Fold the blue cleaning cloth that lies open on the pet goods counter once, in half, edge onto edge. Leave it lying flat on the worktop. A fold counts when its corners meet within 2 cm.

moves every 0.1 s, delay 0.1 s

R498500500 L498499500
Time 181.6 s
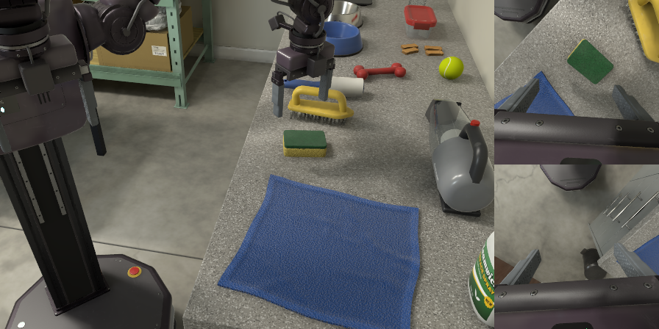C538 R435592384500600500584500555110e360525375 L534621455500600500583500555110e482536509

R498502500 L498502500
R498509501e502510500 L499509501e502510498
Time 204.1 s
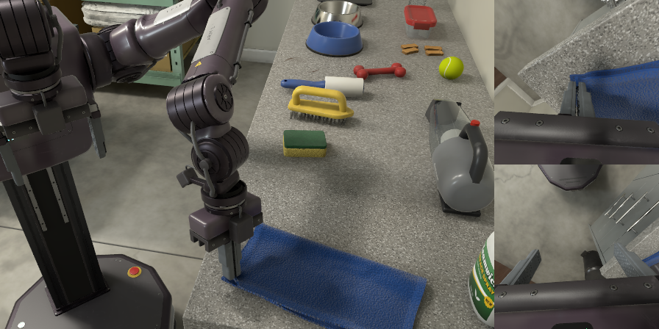C538 R435607384500600500584500555110e360540376 L499650369507597477574510566003e500565457

hold
L498497500
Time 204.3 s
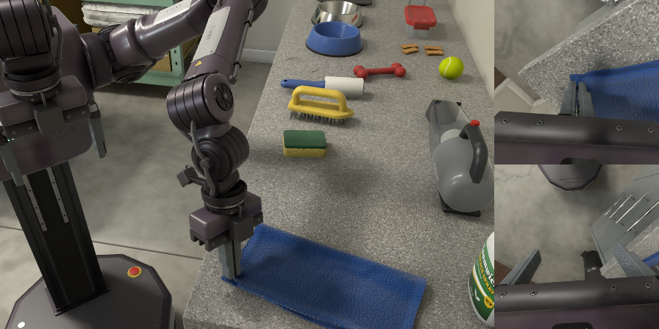C538 R435607384500600500584500555110e360540376 L499650369507597477574510566003e500565458

L497496500
L497493499
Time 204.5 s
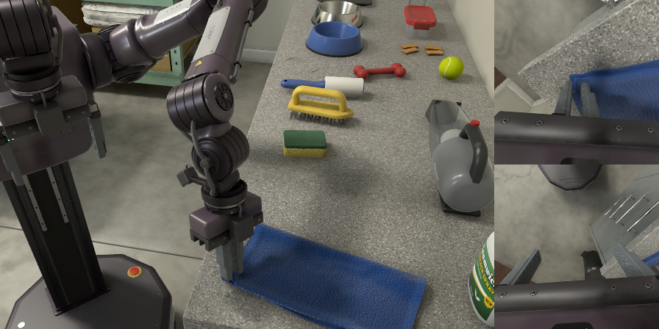C538 R435607384500600500584500555110e360540376 L499650369506597478574510566020e500565458

L497488498
L496478500
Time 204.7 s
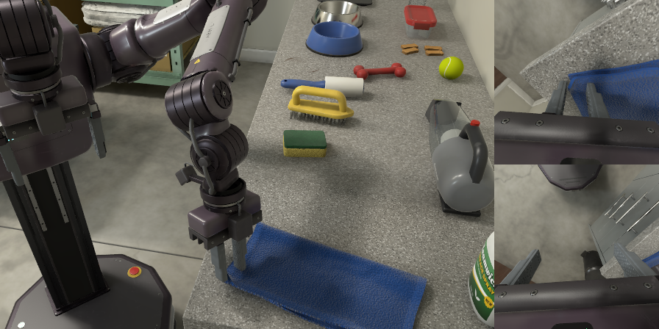C538 R435607384500600500584500555110e360540376 L499649369506597478574510566029e499564457

L496469503
L494461507
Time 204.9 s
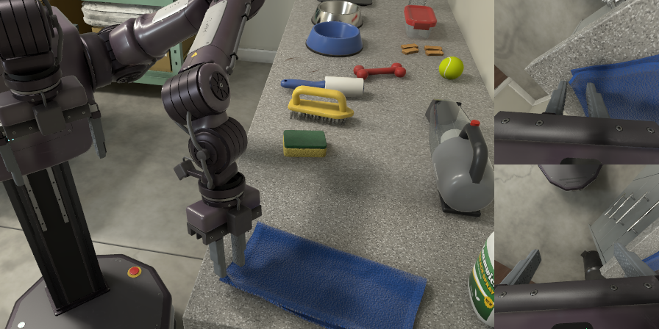C538 R435607384500600500584500555110e360540376 L499644368506597477574510566029e498562458

L491457511
L488459516
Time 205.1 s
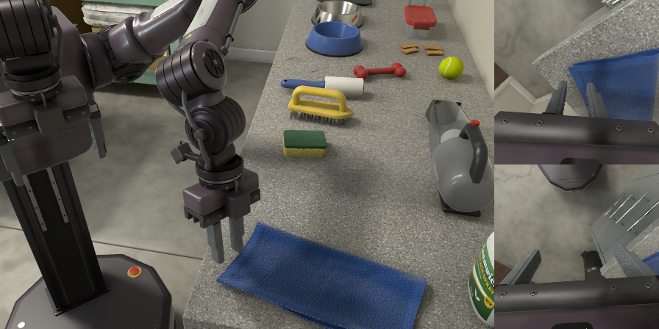C538 R435607384500600500584500555110e360540376 L498636370507597477574510566029e497559460

L486462519
L485470521e497493515
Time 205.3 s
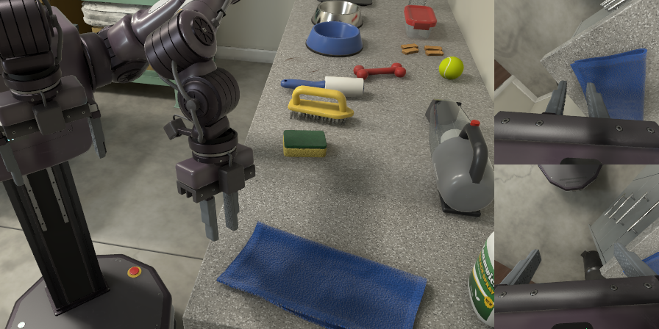C538 R435607384500600500584500555110e360540376 L495627373507597477574510566029e495555464

L486478520
L491488512
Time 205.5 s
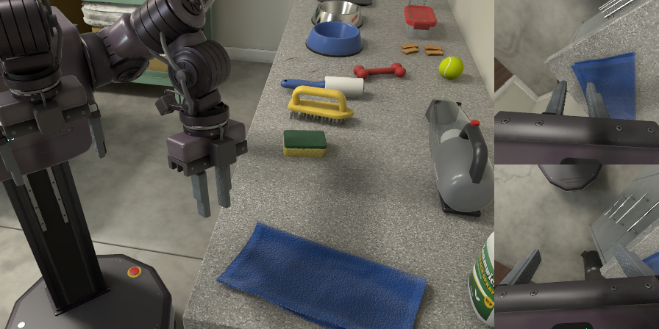C538 R435607384500600500584500555110e360540376 L492619379507597477574510566029e494553470

hold
hold
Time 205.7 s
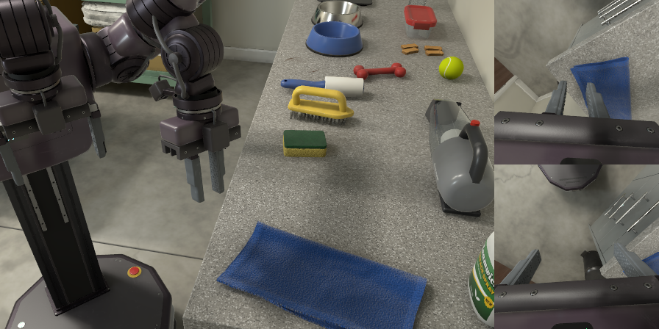C538 R435606384500600500584500555110e360540376 L490617381507597477574510566029e494553471

hold
hold
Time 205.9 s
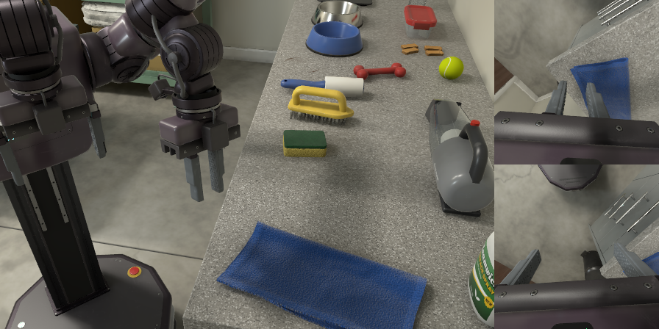C538 R435607384500600500584500555110e360540376 L490617381507597477574510566029e494553471

hold
L512484492495505500500
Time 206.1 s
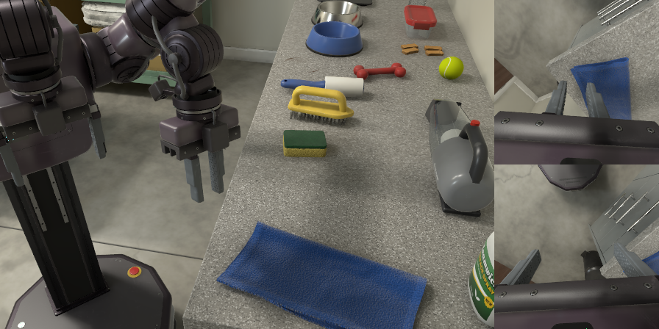C538 R435607384500600500584500555110e360540376 L490617381506597478574510566029e494553471

L526469482490511500500
L531465479488513500500
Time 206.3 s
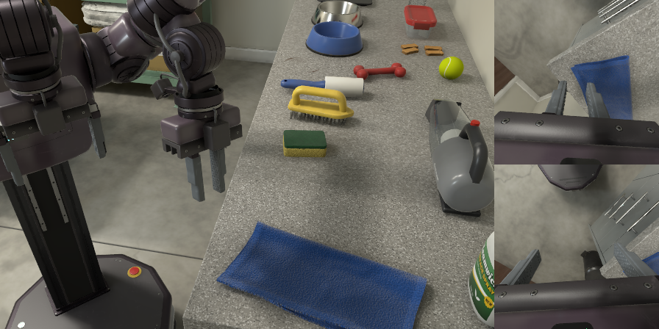C538 R435607384500600500584500555110e360540376 L493614379506596474576512563029e494553471

L528468480489512500500
L517479488493507499500
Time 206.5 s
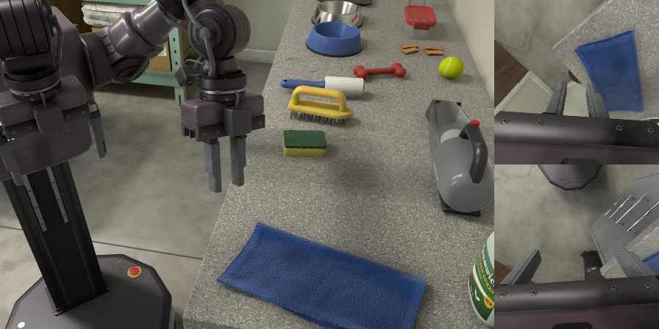C538 R435607384500600500584500555110e360540376 L500607374502594465582518554029e494553473

hold
hold
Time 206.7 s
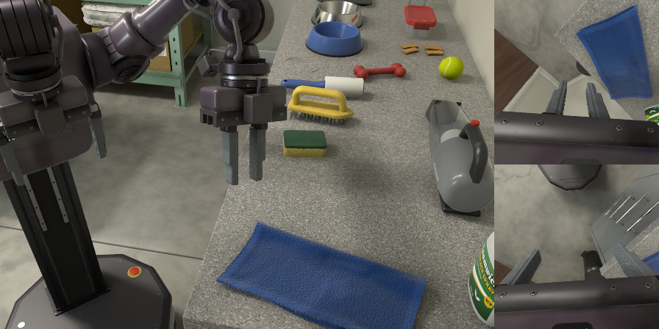C538 R436607384500600500584500555110e360540376 L505601371500592460586521547029e494552473

L498499500500500500500
hold
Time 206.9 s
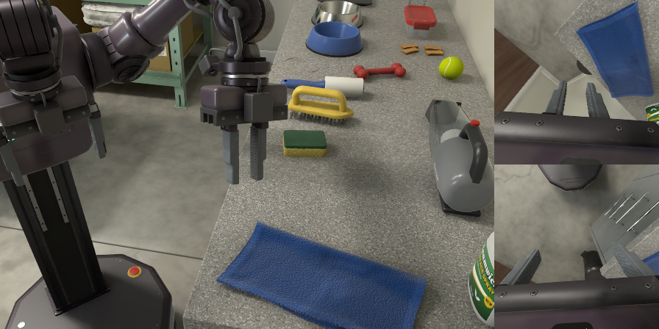C538 R435607384500600500584500555110e360540376 L504601371500592460586520548029e494552473

hold
hold
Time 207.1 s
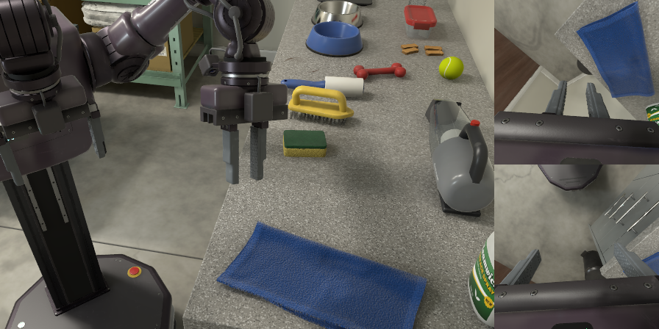C538 R435606384500600500584500555110e360540376 L505601371500592460586521547029e494552473

hold
L497499501
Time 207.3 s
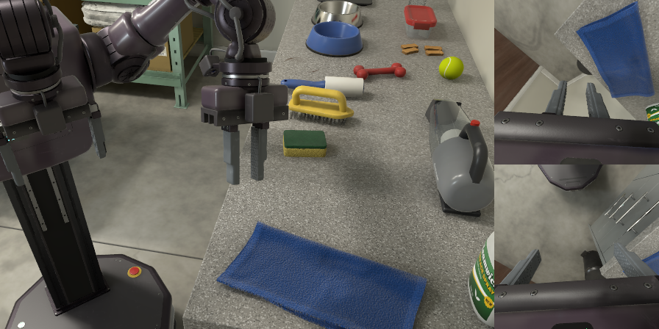C538 R435607384500600500584500555110e360540376 L505601371500592460586521547029e494552473

hold
L498499500
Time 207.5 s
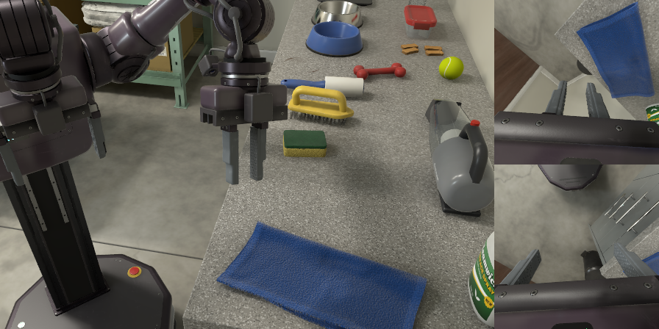C538 R435607384500600500584500555110e360540376 L504601371500592460586521547029e494552473

hold
hold
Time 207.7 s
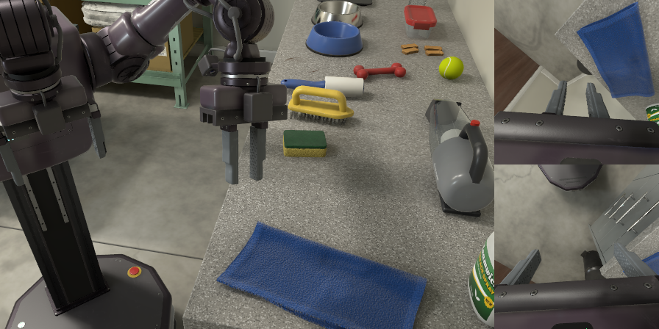C538 R435607384500600500584500555110e360540376 L504601371500592460586521547029e494552473

hold
hold
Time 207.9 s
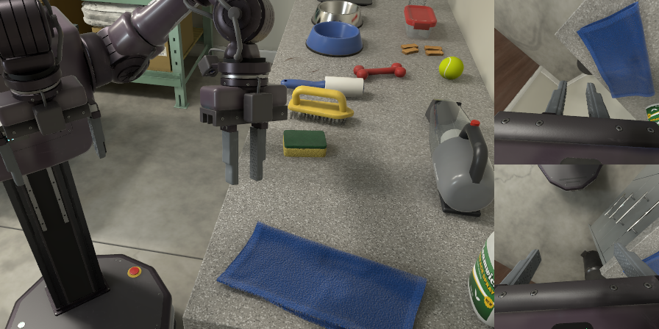C538 R435607384500600500584500555110e360540376 L504601371500592460586521547029e494552473

hold
hold
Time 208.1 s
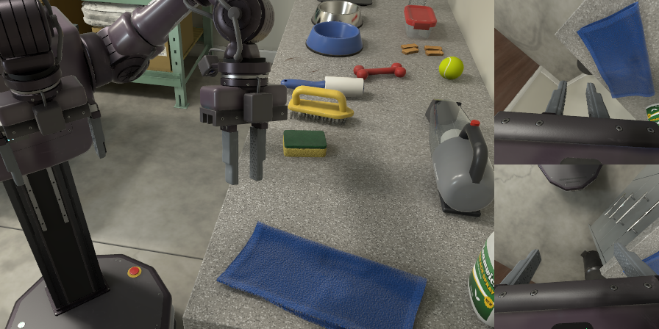C538 R435607384500600500584500555110e360540376 L504601371500592460586521547029e494552473

hold
hold
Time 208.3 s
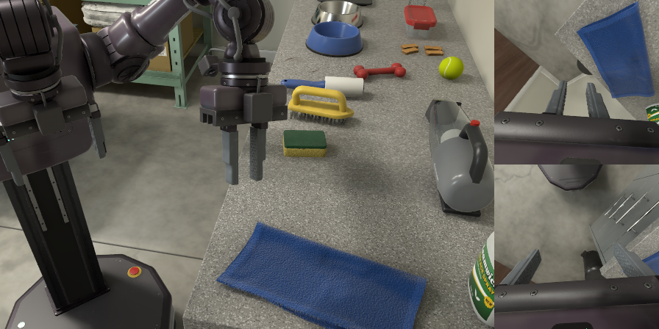C538 R435607384500600500584500555110e360540376 L504601371500592460586521547029e494552473

done
